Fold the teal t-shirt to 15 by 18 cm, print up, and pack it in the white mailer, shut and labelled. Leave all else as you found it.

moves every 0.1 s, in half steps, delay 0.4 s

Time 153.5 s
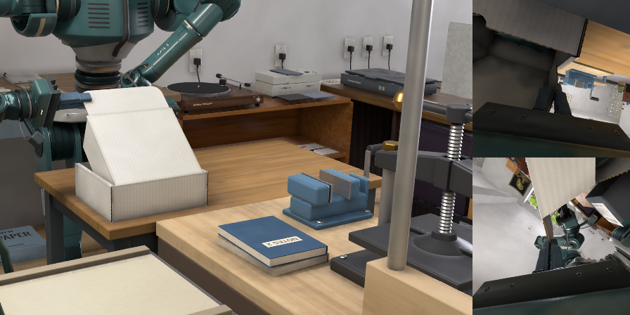C516 R418585658584500555467580551002e329533662 L465609671551544426581505558012e489532726

L498500503
L496496509
L491490518e509508504
L485486526e519518508
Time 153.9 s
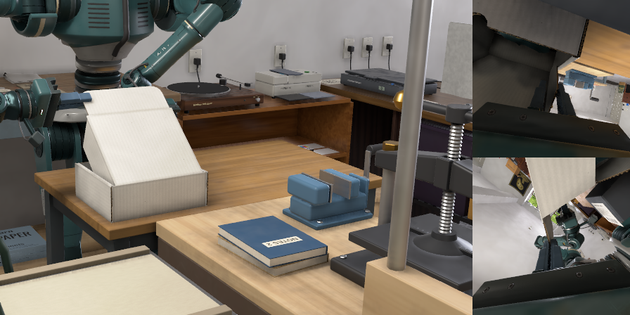C516 R418585658584500555467580551002e329533662 L464609671550544426581505558022e489533726

R500500500 L482484531500500500503e515520507
L482482531
L486482529500502500500
L495486530505506496500
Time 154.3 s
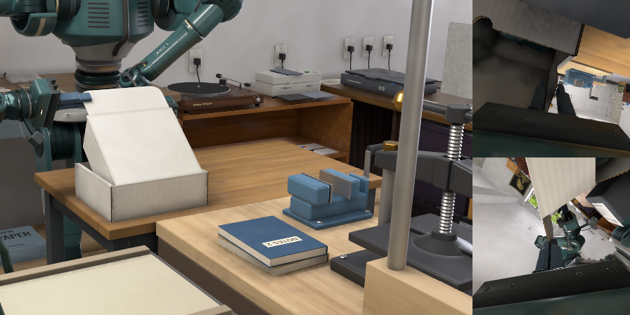C516 R418585658584500555467580551002e329533662 L463607674550544426581505558022e491534727

L505490532509510494500
L515490536512512493500
L520490535513514494504
L522490529513514494500e524462518
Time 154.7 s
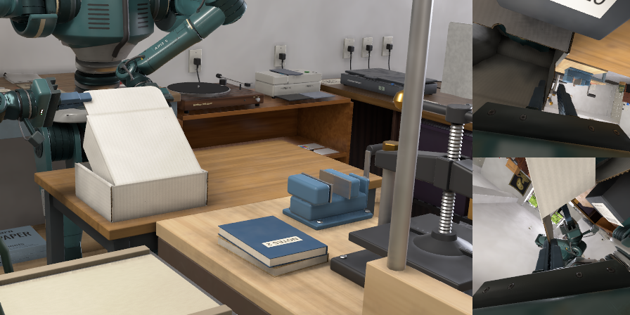C516 R418585658584500555467580551002e329534662 L460604681549545425583503556025e492534727

Re501498498 L519488522514516493500e520458518
L515488514515520491500e517454521
L512486508518522490500
L511484505522524488500
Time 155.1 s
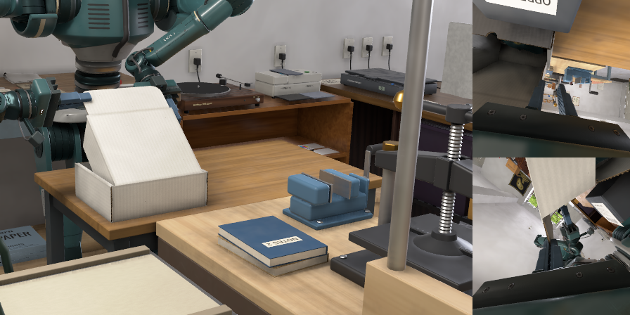C516 R417585658584500555467580551002e329533662 L464602688544549425588495548029e498527731

L511482505522524488503
L510482507522524488500
L508480505521524490500
L508480505521524490500
